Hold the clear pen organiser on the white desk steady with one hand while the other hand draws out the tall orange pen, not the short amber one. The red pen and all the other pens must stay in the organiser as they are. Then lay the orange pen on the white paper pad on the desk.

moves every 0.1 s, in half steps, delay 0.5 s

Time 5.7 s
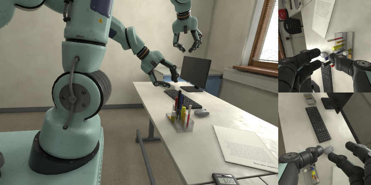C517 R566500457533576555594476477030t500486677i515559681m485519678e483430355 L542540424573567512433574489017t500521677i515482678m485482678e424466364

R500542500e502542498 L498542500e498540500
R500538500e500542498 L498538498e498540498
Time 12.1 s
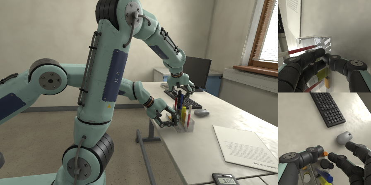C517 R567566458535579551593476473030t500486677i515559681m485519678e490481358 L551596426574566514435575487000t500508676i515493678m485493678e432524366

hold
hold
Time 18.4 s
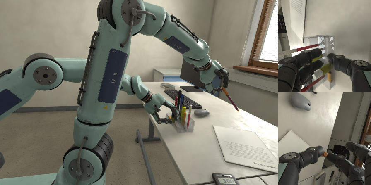C517 R610547429571561535550421536027t500488676i515559681m485515677e491480355 L548588425573567514434574487010t500517677i515484678m485484678e428518364

R515538456474478481500 L462474493e472466483
R511540458474478483500 L460476491
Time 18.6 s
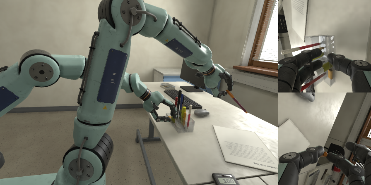C517 R614550423574558535538422549027t500488676i515559681m485515677e492481354 L545584425573567514435575487010t500517677i515484678m485484678e425515363

R507542460474478483500 L458478493
R501542462474476483500 L458480493
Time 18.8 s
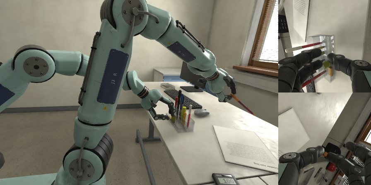C517 R617554419575556536528425559027t500488676i515559681m485515677e493481353 L541581424573567514435575487010t500517677i515484678m485484678e422511362

R499544460474476485500 L460486493
R493546464474474487500 L464488493
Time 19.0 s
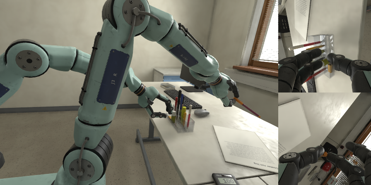C517 R618557415575555537520428566027t500488676i515559681m485515677e494481353 L538579424573567514435575487010t500517677i515484678m485484678e419507360

R489550464474474487500 L468490491
R485552466476472487500 L472492493
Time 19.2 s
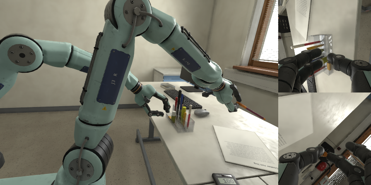C517 R619561411576554537510434574027t500488676i515559681m485515677e495481353 L534576423573567514435575487010t500517677i515484678m485484678e415504359

R481552466476472487500 L474496495
R473554467476470489500e520506484 L480496496
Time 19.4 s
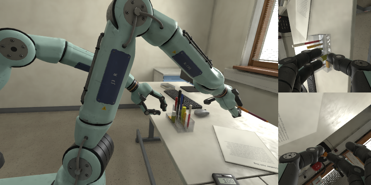C517 R619566407575553539500441581027t500488676i515559681m485515677e497482354 L529574422573567514435575488010t500517677i515484678m485484678e411501359

R469556469478470490500 L484496498
R467558473480472490500 L488496498
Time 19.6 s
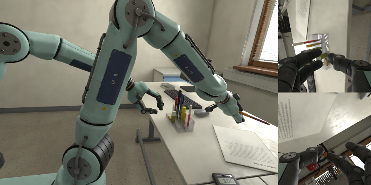C517 R618571403574553541489449585027t500488676i515559681m485515677e498482353 L526573421573567514435575487010t500517677i515484678m485484678e408498358

R471556473482476492500 L492498500
R476552481488480496500
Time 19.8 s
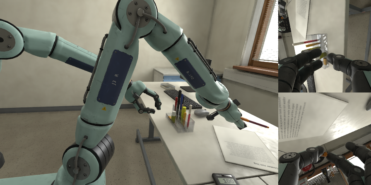C517 R616577400572554544478458588027t500488676i515559681m485515677e500483353 L523573421573567514435575488010t500517677i515484678m485484678e406497358

R486550490494488498500 L498500498
R494538496
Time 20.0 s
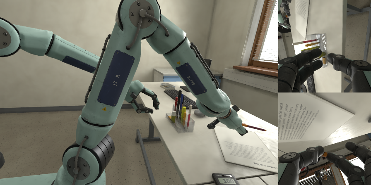C517 R613582396569555547466467588027t500488676i515559681m485515677e502483351 L521572420573567514434574487010t500517677i515484678m485484678e405496358

R496526498 L498500500
R498514500
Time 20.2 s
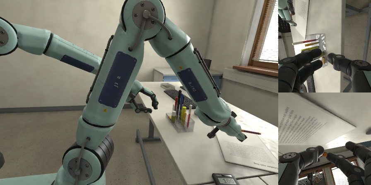C517 R610588393567555550457474586027t500488676i515559681m485515677e505484350 L520572420573567514434574487010t500517677i515484678m485484678e404495358

R500508500
hold
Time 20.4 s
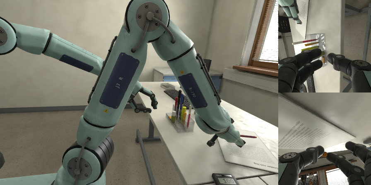C517 R607595392564556552450478584027t500488676i515559681m485515677e509486349 L519572420573567514434574487010t500517677i515484678m485484678e404495358

R500500500
hold
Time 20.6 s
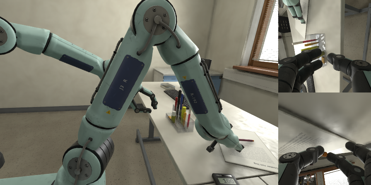C517 R607598391564556553450479584027t500488676i515559681m485515677e511487349 L519572420573567514434574487010t500517677i515484678m485484678e403495357

hold
Rt500478500i500472497m500517500 Lt500504500i500497500m500497500
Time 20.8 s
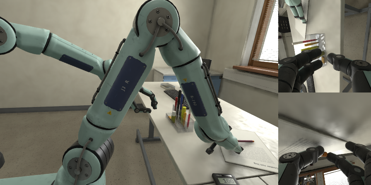C517 R607599391564556553450479584027t500488676i515559681m485515677e512487349 L519572420573567514434574487010t500517677i515484678m485484678e403495358

Rt500474500i500475497m500524500 Lt500507500i500494500m500493500
Rt500464499i500485497m500528500 Lt500510500i500490500m500490500
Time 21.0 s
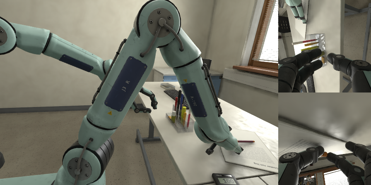C517 R607599391564556552450479584027t500488676i515559681m485515677e512487349 L519572420573567514434574487010t500517677i515484678m485484678e403495358

R500502498498500500500t500466499i500502499m500517500 Lt500511500i500489500m500489500
Rt500467499i500509500m500510501 Lt500511500i500488500m500489500
Rt500472499i500509500m500506501 Lt500511500i500488500m500489500
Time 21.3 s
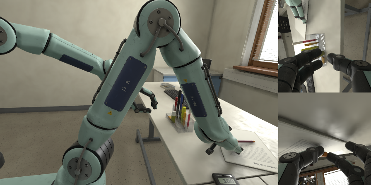C517 R607599391564556553450479584027t500485675i515553681m485517677e512487349 L519572420573567514434574487012t500518677i515484678m485484678e403495358

Rt500478499i500506500 Lt500511500i500488500m500488500
Rt500485501m500502500 Lt500510500i500489500m500489500
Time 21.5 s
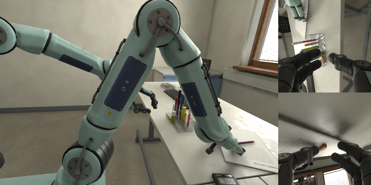C517 R607598392564556553449479584045t500468674i515536678m485535678e512487349 L519572420573567514434574487022t500523677i515479678m485478678e403495358

R502512496t500490502 Li500493500
Rt500494502
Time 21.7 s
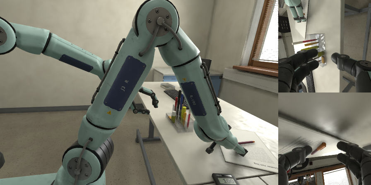C517 R607598392564556552449481584072t500449673i515542678m485544678e511487349 L519572420573567514434574487039t500532677i515470678m485470678e403495358

Rt500497502
Rt500499502
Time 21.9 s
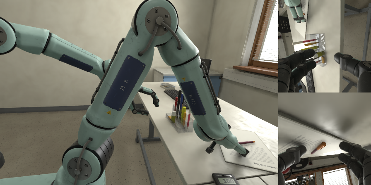C517 R607598392564556552449481584081t500442673i515545678m485546678e511487349 L519572420573567514434574487050t500537677i515464678m485465678e403495358

Rt500500502
Rt500501502
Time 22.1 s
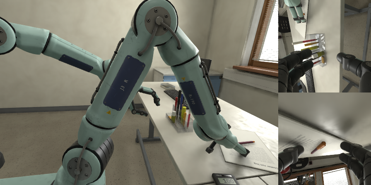C517 R607597392565556552449482584084t500440674i515546678m485547678e511486349 L519572420573567514434574487061t500542677i515459678m485459678e403495358

R500514502t500502502
Rt500503502
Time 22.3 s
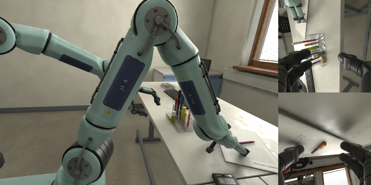C517 R607597391565556551449482584083t500441675i515546678m485547678e511486349 L519572420573567514434574487063t500543677i515458678m485458678e403495358

R500514504t500504501
Rt500505500 L502500500
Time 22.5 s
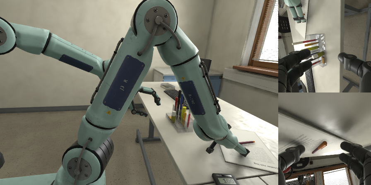C517 R607597391565556551449482584081t500443676i515546678m485547678e510486349 L519572420573567514434574488063t500543677i515458678m485458678e404495358

Rt500506500
R498514508t500506500
Rt500506500 L500500502
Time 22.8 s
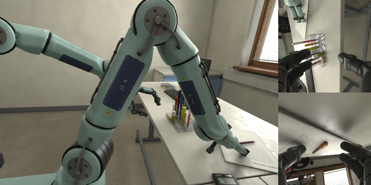C517 R607597390565556550450483585078t500446678i515546678m485547678e510486349 L519572420573567514434574487063t500543677i515458678m485458678e403495358

Rt500507500
R498514504
Rt500505499
hold
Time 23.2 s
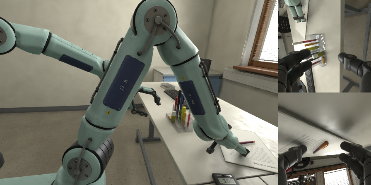C517 R607597390565556551450483585077t500447677i515546678m485547678e510486349 L519572420573567514434574487063t500543677i515458678m485458678e404495357

R498510504
R498508504
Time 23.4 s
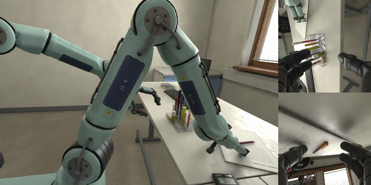C517 R607597391565556551449482584075t500450677i515546678m485547678e510486349 L519572420573567514434574487063t500543677i515458678m485458678e403495358

R498506504
R496502504t500502500
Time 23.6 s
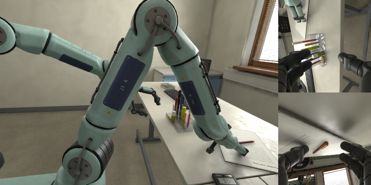C517 R607598391565556551449482584071t500453677i515546678m485547678e511487349 L519572420573567514434574487063t500543677i515458678m485458678e403495358

R496496502
R496482500t500501500
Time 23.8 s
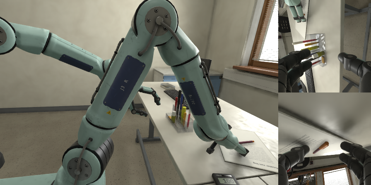C517 R607598391565556551449482584071t500453676i515546678m485547678e511487349 L519572420573567514434574487063t500543677i515458678m485458678e403495358

R494466496t500499500
R490452492t500498500 L498500500
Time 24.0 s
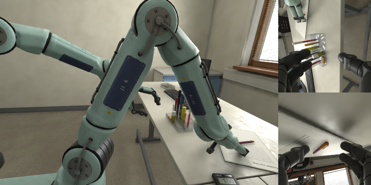C517 R607598391565556551449481584071t500453676i515546678m485547678e511487349 L519572420573567514434574487063t500543677i515458678m485458678e403495357

R486442490
R484434488t500498500
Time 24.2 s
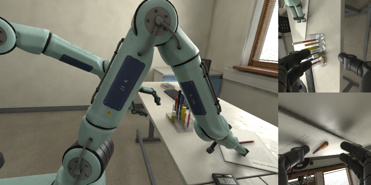C517 R607597391564557552449481584070t500454676i515546678m485547678e510486349 L519572420573567514434574487063t500543677i515458678m485458678e403495357

R480430484
R478434482
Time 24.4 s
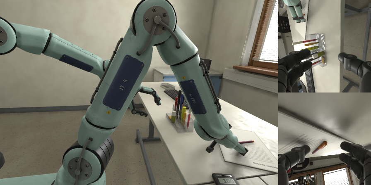C517 R607595391564557552450480584070t500455676i515546678m485547678e507485350 L519572420573567514434574487063t500543677i515458678m485458678e403495357

R478440482 L500500500
R482452486
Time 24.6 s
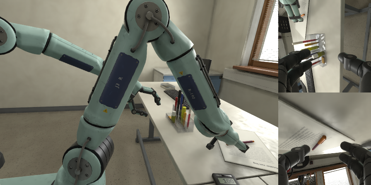C517 R605590390564557552450480584071t500454676i515546678m485547678e501483350 L519572420573567514434574487063t500543677i515458678m485458678e403495358

R486466490
R490480494
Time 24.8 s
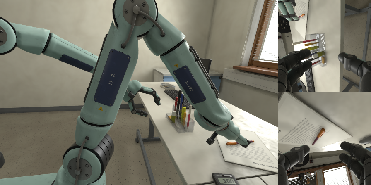C517 R604583389564557552450480584072t500453676i515546678m485547678e494481351 L519572420573567514434574487063t500543677i515458678m485458678e403495358

R494490496
R498494498
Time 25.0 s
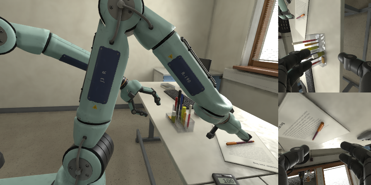C517 R601576387564557552450480584072t500452676i515546678m485547678e487479351 L519572420573567514434574487063t500543677i515458678m485458678e403495358

hold
hold
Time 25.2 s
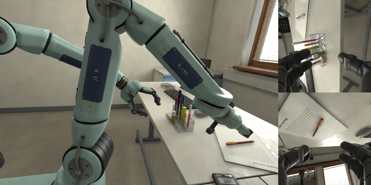C517 R599571385564557552450480584072t500452676i515546678m485547678e483479351 L519572420573567514434574487063t500543677i515458678m485458678e403495358

hold
hold
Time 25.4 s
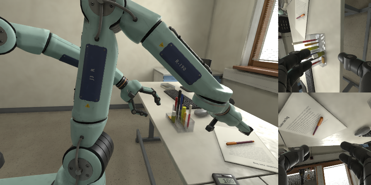C517 R598569384564557552450480584072t500452676i515546678m485547678e481478351 L519572420573567514434574487063t500543677i515458678m485458678e403495358

hold
hold
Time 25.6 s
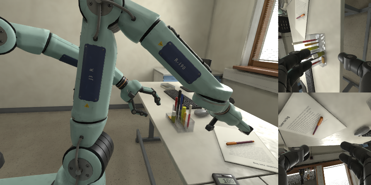C517 R598569384564557552450480584072t500452676i515546678m485547678e481478351 L519572420573567514434574487063t500543677i515458678m485458678e403495358

hold
hold
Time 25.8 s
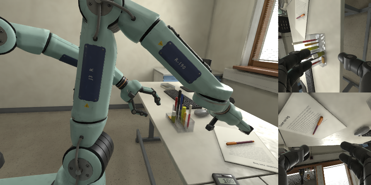C517 R598569384564557552450480584072t500452676i515546678m485547678e481478351 L519572420573567514434574487063t500543677i515458678m485458678e403495358

hold
hold
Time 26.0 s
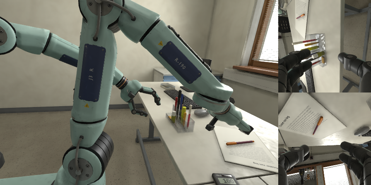C517 R598569384564557552450480584072t500452676i515546678m485547678e481478351 L519572420573567514434574487063t500543677i515458678m485458678e403495358

hold
hold
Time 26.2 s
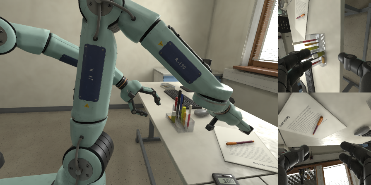C517 R598569384564557552450480584072t500452676i515546678m485547678e481478351 L519572420573567514434574487063t500543677i515458678m485458678e403495358

hold
hold
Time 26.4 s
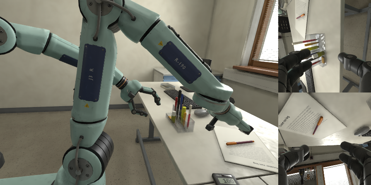C517 R598569384564557552450480584072t500452676i515546678m485547678e481478351 L519572420573567514434574487063t500543677i515458678m485458678e403495358

done
